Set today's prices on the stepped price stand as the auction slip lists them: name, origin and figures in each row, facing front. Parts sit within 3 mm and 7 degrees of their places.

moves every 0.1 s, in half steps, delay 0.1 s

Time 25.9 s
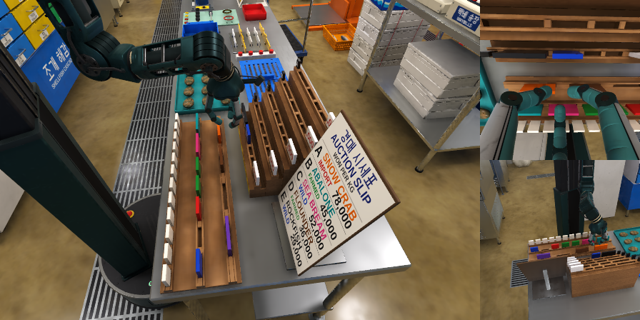C548 R484618401498600502461501408029t500477653i519511653m480511653e411565398

R391518503524500502500
R391518503523500501500
R394518508520500500500
R404518511516500501500
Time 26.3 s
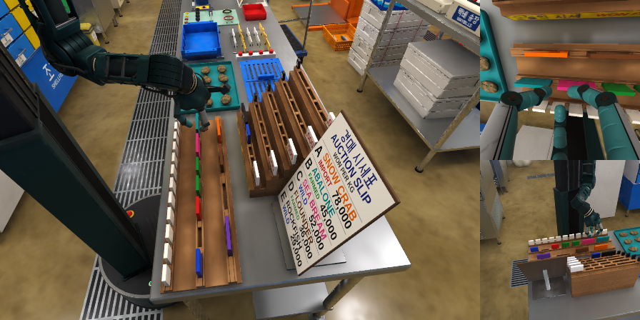C548 R461622402498598519460517410029t500477653i519511653m480511653e395564406

R431524508511500502500
R460530502
R484522499
hold
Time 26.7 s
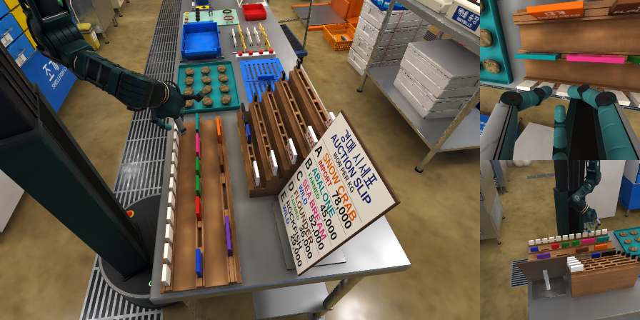C548 R448627404498597526460523411029t500477653i519511653m480511653e391562412

hold
R499500498
hold
R500502500
